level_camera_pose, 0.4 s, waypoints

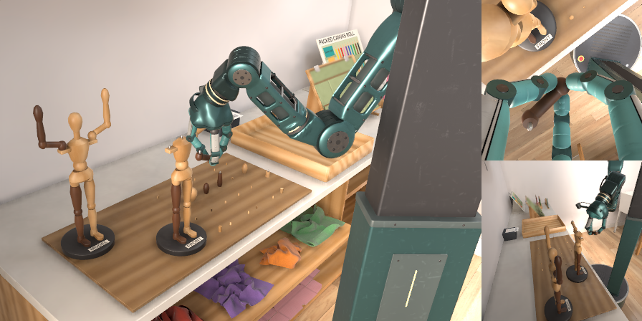R -37 498 982, 4 99 15, 96 1 -29, 13, tips 0 -15 152, 12 7 152, -13 8 152. Base. Camera 785, 3 46 89, 100 -6 0
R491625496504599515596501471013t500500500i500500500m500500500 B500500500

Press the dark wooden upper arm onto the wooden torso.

R470612497515598516596489473000t500516492i479488486m522488487
